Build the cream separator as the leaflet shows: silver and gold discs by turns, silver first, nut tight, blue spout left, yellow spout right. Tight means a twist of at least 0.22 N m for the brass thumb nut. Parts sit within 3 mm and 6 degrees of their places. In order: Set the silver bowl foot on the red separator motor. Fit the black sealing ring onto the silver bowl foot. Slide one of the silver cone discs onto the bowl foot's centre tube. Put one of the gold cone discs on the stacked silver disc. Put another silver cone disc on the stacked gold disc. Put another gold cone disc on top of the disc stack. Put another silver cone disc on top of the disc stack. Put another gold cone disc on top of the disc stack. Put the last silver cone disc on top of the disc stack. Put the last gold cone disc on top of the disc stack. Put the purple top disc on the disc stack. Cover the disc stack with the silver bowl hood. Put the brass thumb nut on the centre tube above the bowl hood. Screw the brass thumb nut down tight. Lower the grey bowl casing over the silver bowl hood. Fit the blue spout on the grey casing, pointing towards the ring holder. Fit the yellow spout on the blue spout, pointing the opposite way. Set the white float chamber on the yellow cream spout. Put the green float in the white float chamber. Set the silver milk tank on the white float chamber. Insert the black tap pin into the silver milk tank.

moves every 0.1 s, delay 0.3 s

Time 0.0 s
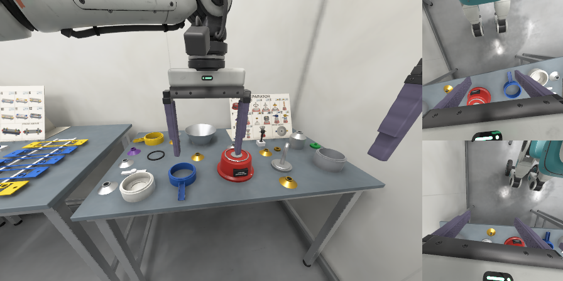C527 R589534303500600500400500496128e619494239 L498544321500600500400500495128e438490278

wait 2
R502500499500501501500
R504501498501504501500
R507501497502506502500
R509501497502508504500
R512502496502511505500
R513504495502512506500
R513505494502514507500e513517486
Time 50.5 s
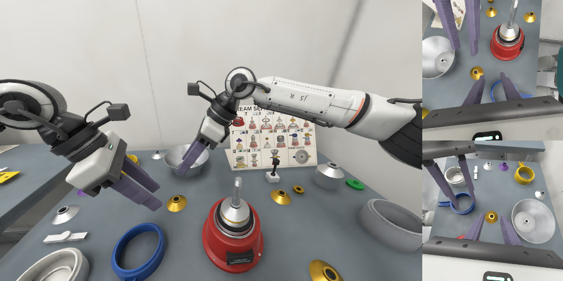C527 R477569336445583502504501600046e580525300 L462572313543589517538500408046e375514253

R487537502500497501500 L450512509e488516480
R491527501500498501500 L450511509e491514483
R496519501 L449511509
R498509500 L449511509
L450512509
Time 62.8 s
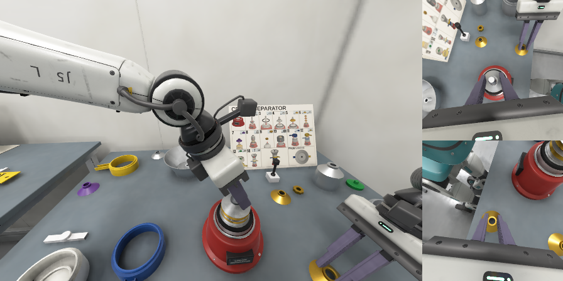C527 R564601285456589490478500598025e638543232 L518568310542589518539500408046e420490274

R500498500
R498489501
R494477503500502500500 L499499500
R487466506500504500500 L493492497
R481459509500505500500 L485485495
R476455511500506500500 L474480497500498500500
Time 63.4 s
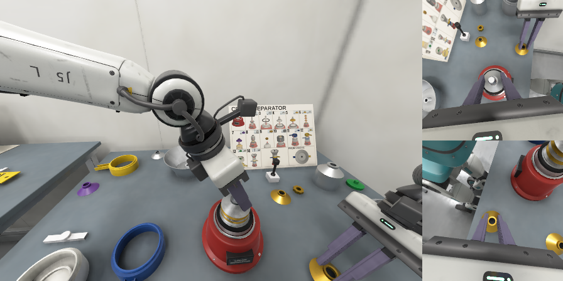C527 R563596286456589491480500598025e638543233 L517568310542589518539500408046e420490274

R474454512500507501500e492482530 L466480502500495500500
R473454512500508501500e491477529 L464485517501491499500
R473454512500508501500 L465492532501487498500
R472455513500508501500 L466497542501484497500
R472456514500508501500 L468499544502484498500e491503495
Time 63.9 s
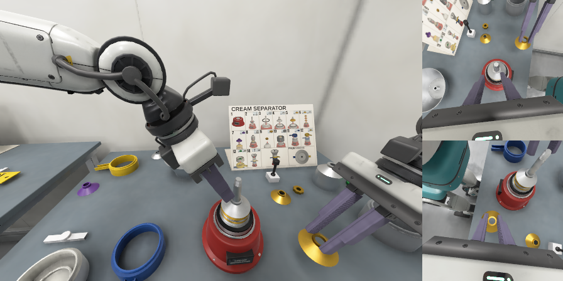C527 R550571292455589497492500600025e635534248 L503559312541588522546500411046e407490267

R470458515500509500500 L469499545502484498500e496501497
R467462516500510500500 L469499545503483498500
R461470518500511501500 L469499545503483498500
R457480520501513501500e471472523 L469499545503483498500
R459491520501512501500e473476519 L468500545503483499500
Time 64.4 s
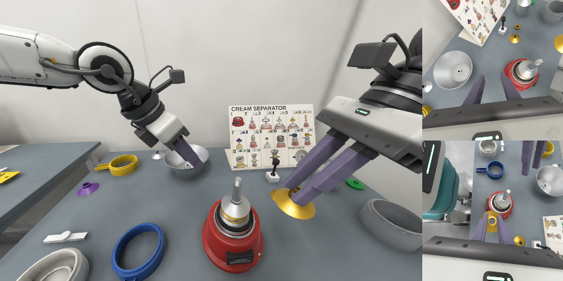C527 R534548300456590503508500600025e624519265 L485558336537586536570500429046e402492265

R465500517501510501500 L469500544503484499500
R476506512500508501500 L470500544503484499500e502509511
R486509508500505501500 L468502545504483499500e502513514
R494507504 L468505544504483499500e502515515
L469509543504484499500e505514516
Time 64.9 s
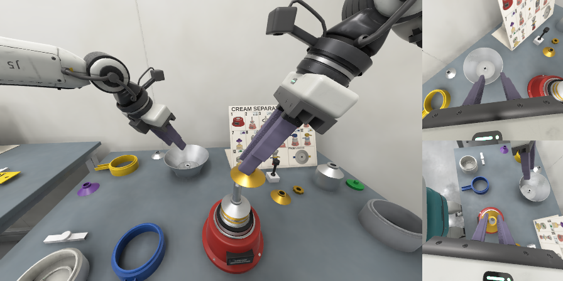C527 R515543309457590512527500596025e611509274 L470558358527583548587500451046e403493268

L470515542503485499500e507517518
L471519540503485500500e508520519
L472524539504485500500e510520519
L473526537504486500500e510523519
L473529536503487500500e512526519
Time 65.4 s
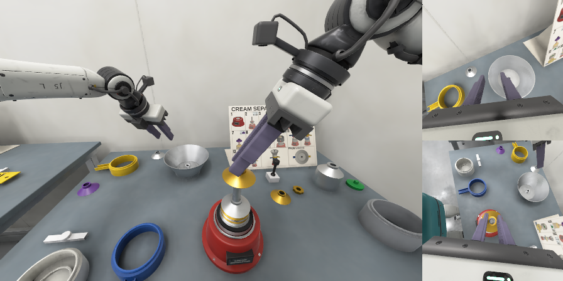C527 R513545310457589513530500595025e609508276 L451564384511580559598500482046e406504279

L474530535503487500500e517526520
L475530535504487501500
L476529533504487501500
L479528528503489501500
L483524523502491500500
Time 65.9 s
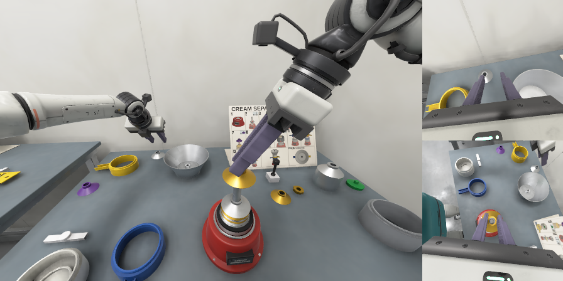C527 R513545310457589513530500595025e609508276 L436580403495577564600500508046e414518290

L490519516502494500500
L496515509
L499508504501499501500
hold
hold
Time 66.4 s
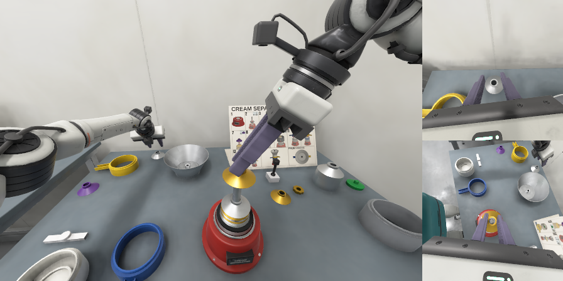C527 R513545310457589513530500595025e609508276 L428592413486575565598500522046e424531296

hold
R500508499 L500509500
R500517498 L500518500
R500519499 L500519500
R500517500 L500513500500500500472
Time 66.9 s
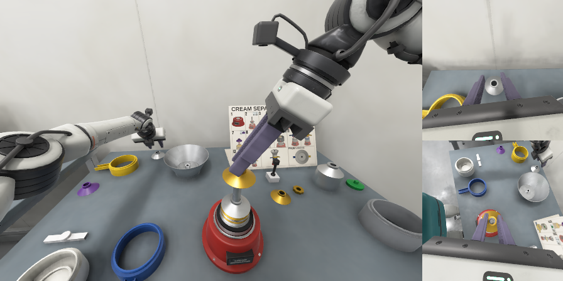C527 R513547310457589513530500595025e610509276 L428594414485574565597500522046e426534297

R500520500 L500507499
R500525500 L500503500
R500526500
R500523500
R500517500e503503499
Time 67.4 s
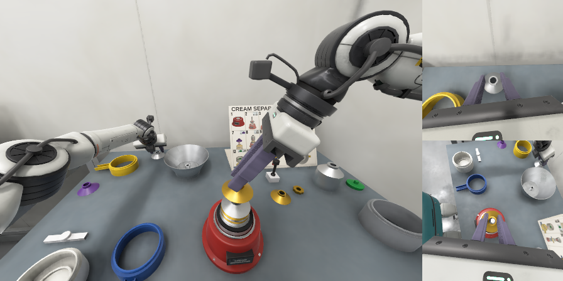C527 R513558310457589513530500595025e612514277 L428600414485574565597500522026e426537297

R500511499500500500520
R500505499 L501502500500500499490
hold
hold
hold
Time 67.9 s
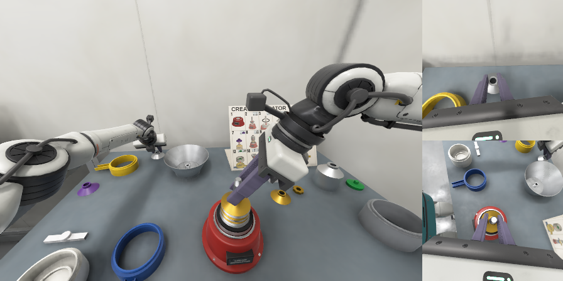C527 R513566310456589514530500595034e613516277 L428600414485574565597500522026e426537297

R500500501 L501501500
L501498499
L503489497500501500500
R501499499 L504478495500502500500
R508492497 L510468488500504500500
R517485496 L517462481500507500500
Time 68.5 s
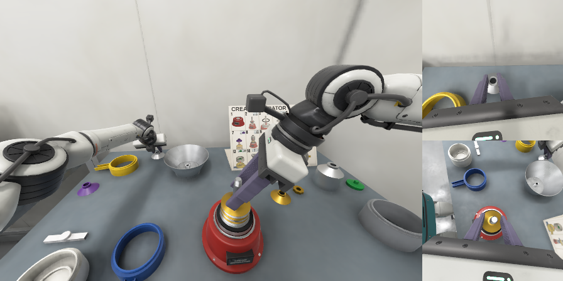C527 R513566310457589514530500595045e613516277 L428598413485574566598500522026e425535296

R529484498500502500500 L522459475499509500500
R538490504500505500500 L524459473499509500500
R541505516500509499500 L525459473499509500500
R539518527500512499500 L524459473499510500500
R536526533500513500500 L524460473499510499500
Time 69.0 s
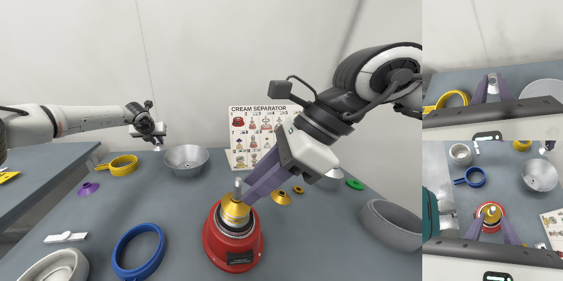C527 R525561309457589515533500594045e621519269 L438578403493574567600500509026e414517289

R535529534500513500500 L525460472499510499500
R534530534500513499500e507510492 L526460471500510500500
R533529534500513499500 L527462470500510500500
R533528534501513500500 L529467468499511500500
R533529533501513500500 L532473465499513500500
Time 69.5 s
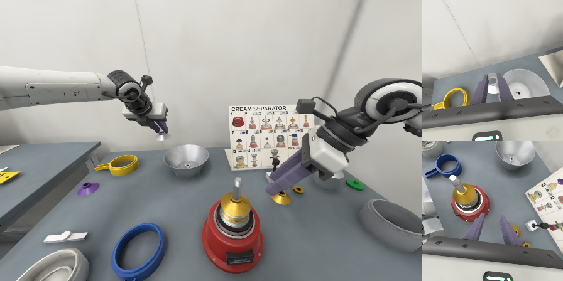C527 R543573324461589523552500585045e627527263 L450558389505574567600500493026e408506281

R529528529500512500500 L534480462499514500500
R523524523500510499500 L535486460499514500500
R515520516501506499500 L537492459499514500500
R508515509501503500500 L537497457500515500500
R504508504501502500500 L537500457500515500500e494496491
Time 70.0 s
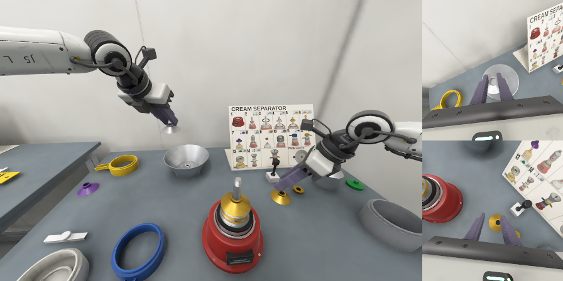C527 R561589342468589532571501570045e629533262 L468543368521574564595501468026e402498271

L537500457499515499500e498495493
L538500457499515499500
L537501457499515500500
L537500457499515500500
L537500457499515500500
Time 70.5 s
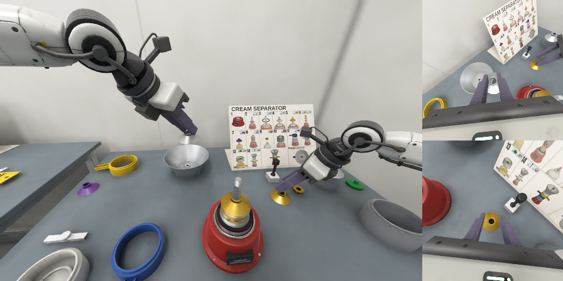C527 R563593344469589534574500568045e629534262 L489542345538574556583500444026e400495267

L536501457500515500500
L535502458500514500500e508495501
L531502463499513500500e509495502
L526503469499511500500
L517507478500507499500
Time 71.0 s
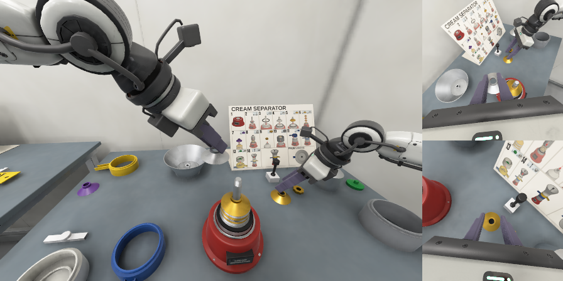C527 R563593344470589534574500568045e629534262 L508542321551574544564501424026e403493267

L511508486500504499500
L505505494
L501501499499501500500
L500500500
hold
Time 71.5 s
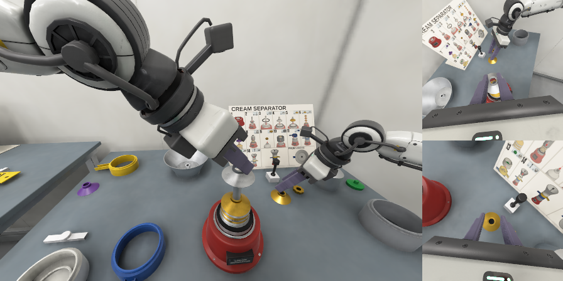C527 R563593344470589534574500568045e629534262 L517545310556574537555500416026e406492269

R500502500 L500502500
R500509500 L500508501
R500517500 L500515502
R501518500 L500517501
R501514500500500500472 L500517500
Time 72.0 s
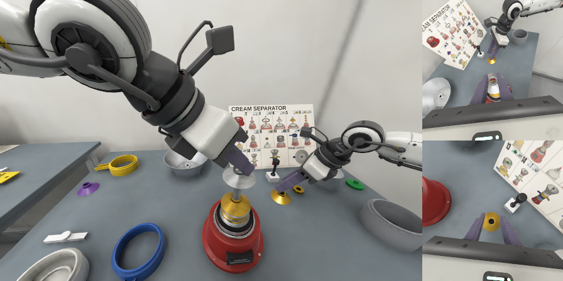C527 R563595345469589534574499568045e629534262 L517546310556574536554500416026e406493269

R500508500 L500520500
R500503500 L500523500
L500523500
L500520501e503500503
L500515500
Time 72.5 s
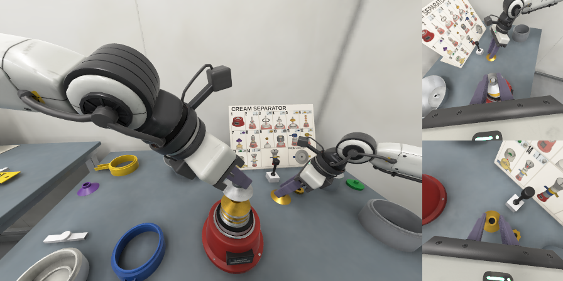C527 R563601345469589534573500568025e629536262 L517557311556574536554500416026e406495272

L500510500501500500520
R501502500500500500490
hold
hold
hold
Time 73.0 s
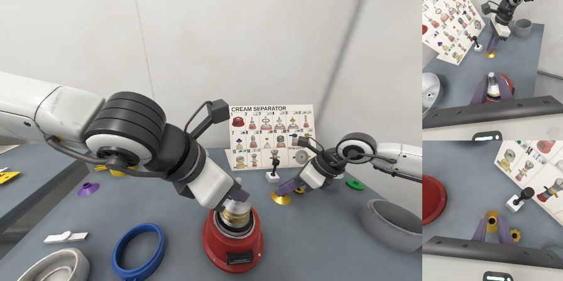C527 R563601345469589534574500568025e629536262 L517564311557574537554500416026e408495273

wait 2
R501500500
R500498500
R498489499
R495479497 L499499500
R490469493 L493493496
R484463489e497484501 L486486492
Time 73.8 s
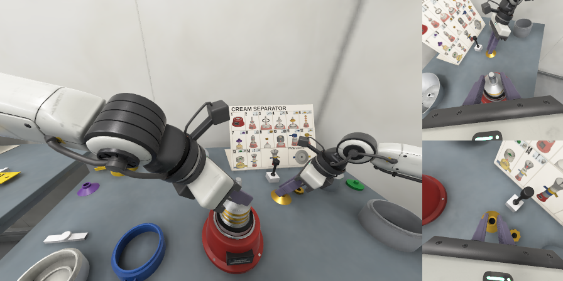C527 R563600344469589534574500568025e629536262 L517564311556574537554500416046e408495273

R480459486e495483504 L475482489
R477459484e494483505 L465483490499500501500
R476459484499500500500e492484508 L456492499498500502500
R476459485e491482508 L452504509498500502500
R476459485 L451511516498500503500
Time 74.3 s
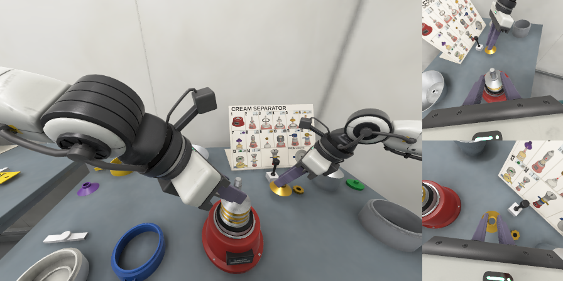C527 R556581339469589534574499568025e628528263 L509558307556574537554501416046e396497265

R476459484 L452513518498500503500
R476460483 L453514518498500503500
R474462482 L453514519498500503500
R471465480 L453514519499500503500e483520484
R468470478 L452514519499500503500e486517484
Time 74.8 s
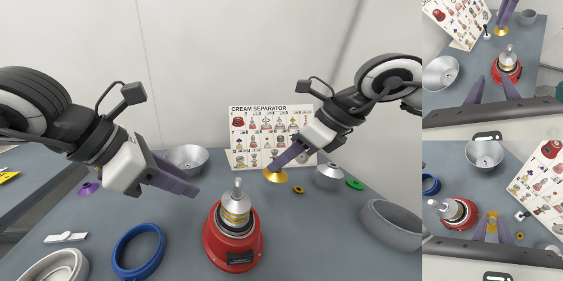C527 R543559330469589534574500568025e622518267 L483561313553577534554500416046e378512256

R464480476e479475507 L452513519499500503500
R463489475e479477506 L453514519498500503500
R466497477 L453514519498499503500
R472503481 L453514519499499503500
R480507487 L453513519499500503500
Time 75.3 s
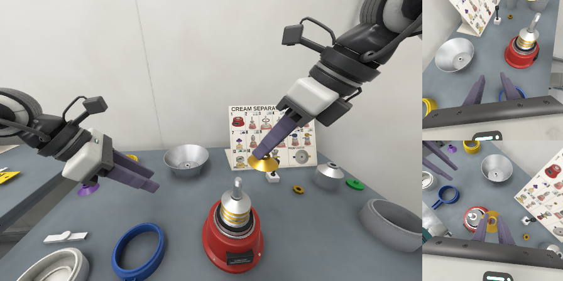C527 R525543319470589534574500567025e611505271 L457568324550581532554500416046e370522248

R489508493 L453513519498500503500
R495505497 L453513519498500503500
R499502499 L453514519499499503500e501500503
L453514519499499503500e502500506
L453513520499500503500e503503509
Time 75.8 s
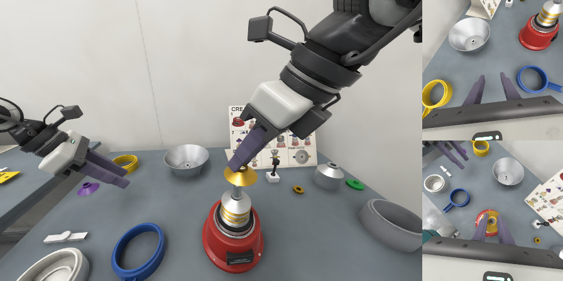C527 R514545311470589534574500568025e606501274 L434575333547583529554500416046e369527247

L453514519499500503500e505501514
L453513519499499503500e506502516
L453513519499499504500e508503518
L455515518499500503500e511502524
L461515516499500503500e512503523
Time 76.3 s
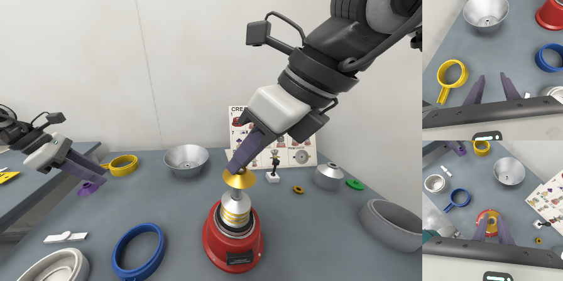C527 R513545311469589533574500568025e606501274 L405583345543586527554500416046e371529253

L468514514499499503500
L478513510
L488511506
L495506502
L498502501
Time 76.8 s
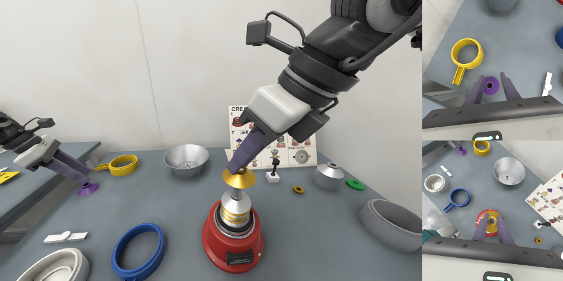C527 R514545311469589534574500568025e606501274 L385590353539589525554500416046e376531263

hold
hold
R499508500 L500509500
R499515500 L500517499
R499517500 L500519499
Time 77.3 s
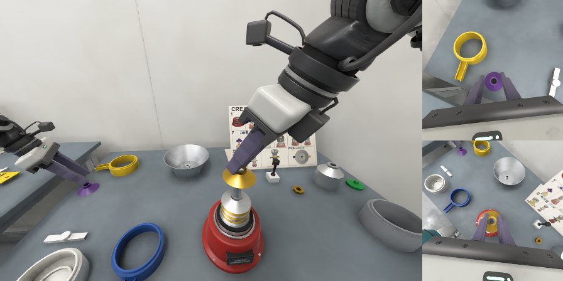C527 R514545311469589533574500568025e606501274 L382594354538589525554500416046e377532265

R500515499 L500514500500500500472
R500517500 L500507500
R500520500
R500520500
R500518500e501503501
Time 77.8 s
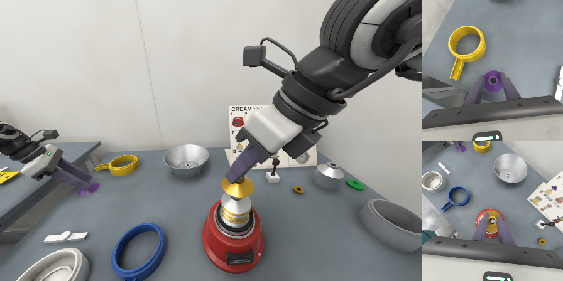C527 R513553311469589534574500568025e607504275 L382601354538589525554500416046e377535265

R500514500
R499509500500500500521
R500505500
hold
L500502499499500500490
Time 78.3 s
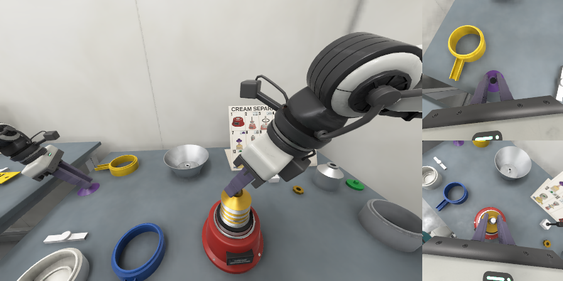C527 R513562311469589534574500568025e608507276 L382601354538589525554500416025e377535265

hold
hold
hold
L500501500
L500498500500500500500
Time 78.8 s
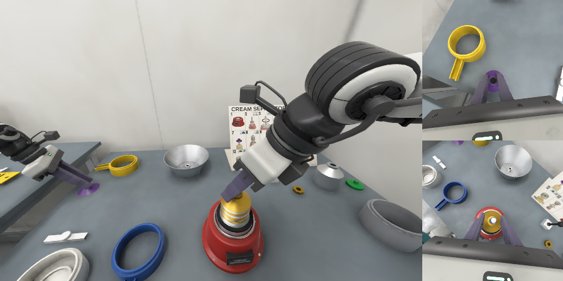C527 R513563311469589533574500568046e608507276 L382601354538589525554500416025e377535265

L504490498
R501498499 L510479497
R505492494 L522472494
R511486489 L534469490
R522482486 L540469487
R532481488 L543470486
R540489500 L545471485e498485490
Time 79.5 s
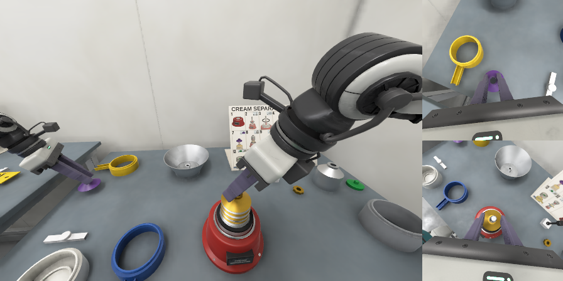C527 R516560308469589534574500568046e610506274 L391590351538589525554501416025e374530259

R544498515500500499540 L545471485
R546504524500500499540 L544471486
R545507526500500500540 L544472486
R544508527499500500540e516519482 L545472486
R544507528500500499540 L545471486
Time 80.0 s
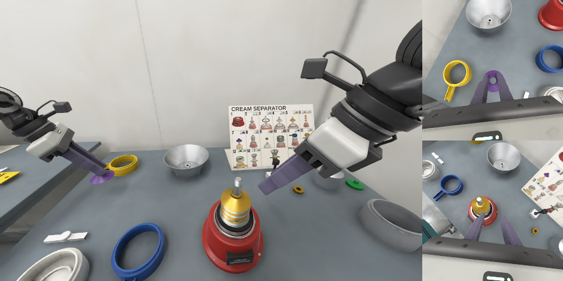C527 R537555311469589534574500568046e625517262 L415573343537589526555501416025e372523253

R543506528501500499531 L544471486
R544507527 L544471486
R544507527 L545472486e513479507
R543507527 L545473485e516477507
R543507528 L546475485e517478508
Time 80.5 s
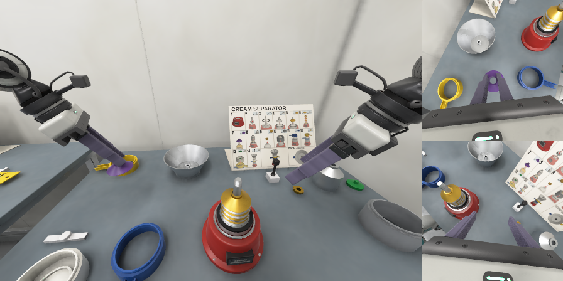C527 R561559326469589533573500568109e631527254 L439558336538589525555501416025e376515255

R544507528 L547478485e519480510
R544507528 L549482485e521480510
R543507527 L550487484e523480510
R543507527 L551491484e524481511
R543507528 L551495484e526482511
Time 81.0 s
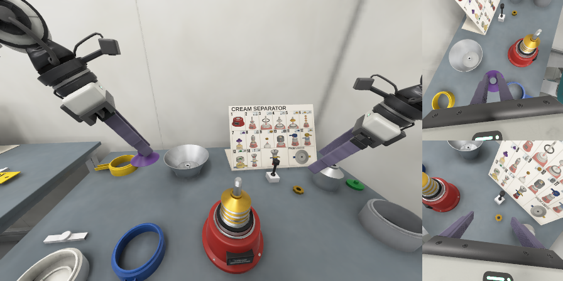C527 R585563341469589533573500568109e632530253 L465545327538589525554501416025e387503260

R542510528 L552498484e529482510
R540513526 L552500483e532483510
R533517521 L552500483e534484510
R524520516 L550500484e535485509
R513519510 L545502486e533487507
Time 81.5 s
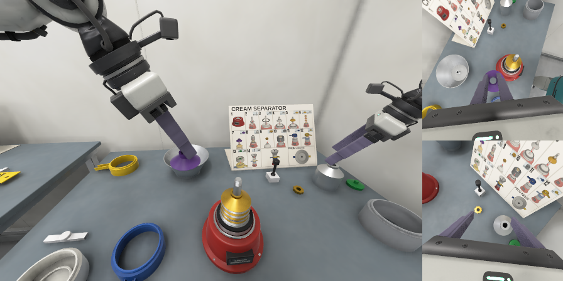C527 R609568355469589533573501568109e629529261 L493542318537589525554501416025e402492266

R505515505 L537504488e528491505
R501508502 L526506492e520495504
L516507495
R500500500 L507505498
hold
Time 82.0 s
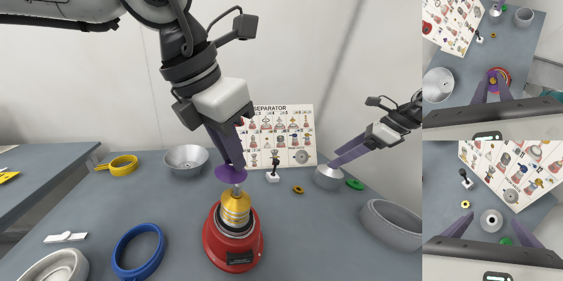C527 R616577360469589533573500568109e627531264 L515544311538589525554501416025e419486269

hold
hold
R500508500 L500509500
R500518500 L499518500
R501526500 L499520500
R500529500 L499518500
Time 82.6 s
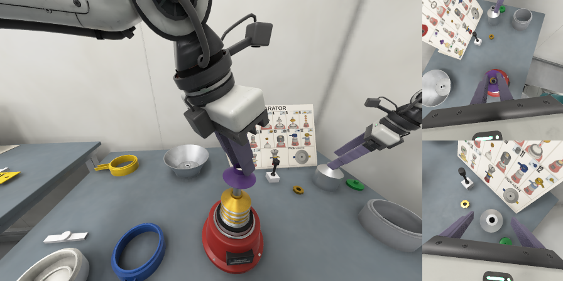C527 R616578360469589534573499568109e628532264 L517546311538589525554500416025e420486270

R500527500 L500519500
R500522500 L500521500
R500516500 L500518500
R500511500 L500512500
R500506500 L500506500
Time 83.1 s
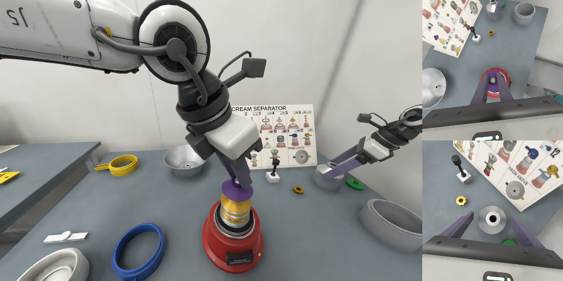C527 R616590360469589533573500568109e629536263 L517556310538589525554500416025e420488272

hold
hold
R500500500500500500468 L500501500500500500521
hold
hold
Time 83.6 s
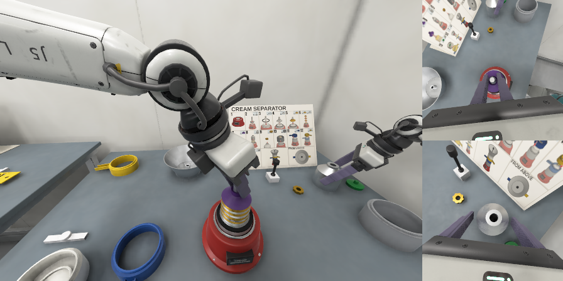C527 R616596360469589534573500568109e629537263 L517561310538589525554500416025e420489273

hold
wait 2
R500500500500500500493 L499498499
L493492496
R500498500 L486485491
R497490498 L476481487500497500500e478492480
